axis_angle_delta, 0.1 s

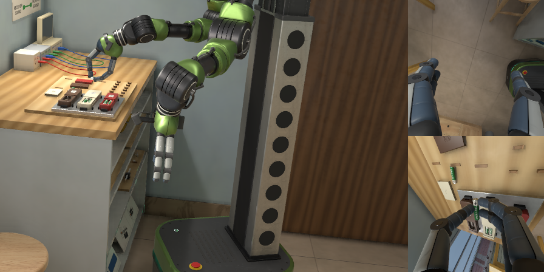R 500 -127 887, 45 5 -89, -85 34 -41, 5, tips 0 -11 145, 12 12 147, -12 11 146. L 440 591 846, 10 7 -99, -16 -98 -9, 126, tips 0 75 145, 12 -74 147, -12 -74 147. Base. Camera 800 1916 1413, -31 -89 -33, -95 30 10

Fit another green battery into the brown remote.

right position: 4.4 5.2 0.4; rotation: -0.38 0.93 -0.03 9.3; gripper: 0.0; thumb: 0.0 0.8 -0.4; index: 0.0 -0.8 -0.3; middle: 0.0 -0.8 -0.3
left position: 0.0 0.0 0.0
base: 0.0 0.0 0.0
